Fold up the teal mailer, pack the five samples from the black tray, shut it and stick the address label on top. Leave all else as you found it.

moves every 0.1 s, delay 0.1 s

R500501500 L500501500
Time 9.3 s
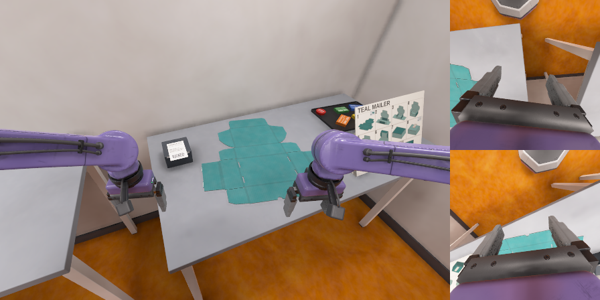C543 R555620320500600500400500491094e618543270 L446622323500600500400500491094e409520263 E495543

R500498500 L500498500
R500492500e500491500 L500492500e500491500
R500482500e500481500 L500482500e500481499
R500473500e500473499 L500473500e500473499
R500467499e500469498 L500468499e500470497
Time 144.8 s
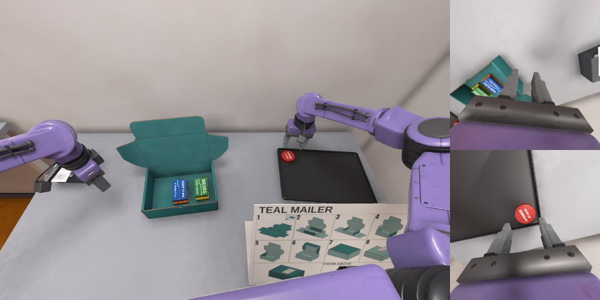C553 R571663378499600499401499512057e600573307 L407638321500600500421500561030e373553250 E491553

hold
hold
R500516500500500500522
R499530500
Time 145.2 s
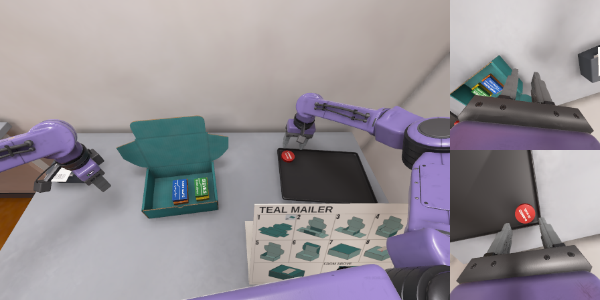C553 R571663378500600500401500512058e600573307 L407638321500600500421500561030e373553250 E491553

R498540500
R499540501
R499535500
R500529500
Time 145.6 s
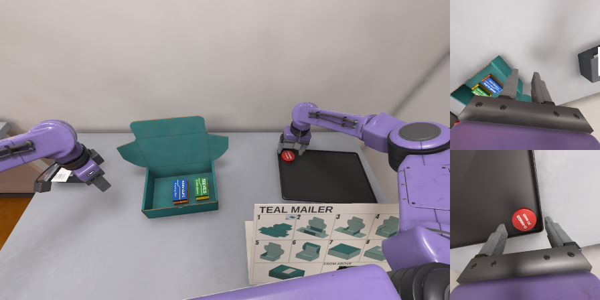C553 R571674378500600499401500512079e597578309 L407638321500600500421500561030e373553250 E491553

R500519499
hold
hold
hold
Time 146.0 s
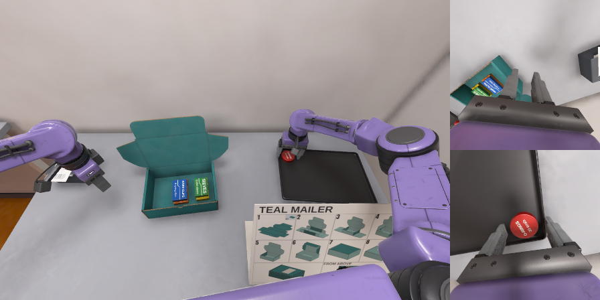C553 R571680378500600500401500512079e594582310 L407638321500600500421500561030e373553250 E491553

R500501500500500500460
R500501500500500500460
R500501500500500500460e502504499
R500501500500500500490e502504499
R501498500500500500490e503499498
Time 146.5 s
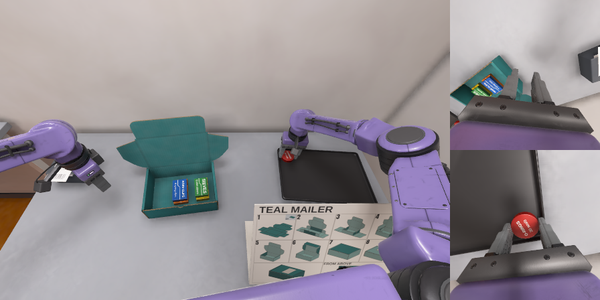C553 R571680378500600500401500512055e594582310 L407638321500600500421500561030e373553250 E491553

R500483500500500500490e507488497
R499464500e513479495
R494447497
R487441491500499500500
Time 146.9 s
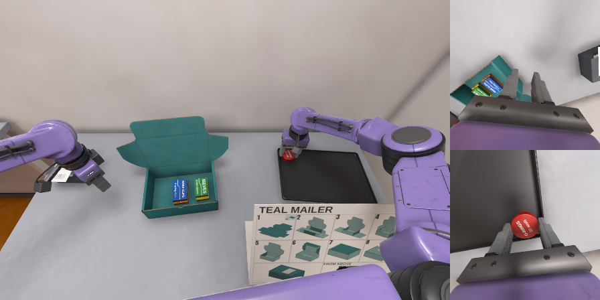C553 R571676378500600500401500512055e596580309 L407638321500600500421500561030e373553250 E491553

R470452480499497500500
R453468469499495500500e506476496
R438484461499494500500e498482500
R431492456499493500500e492487504
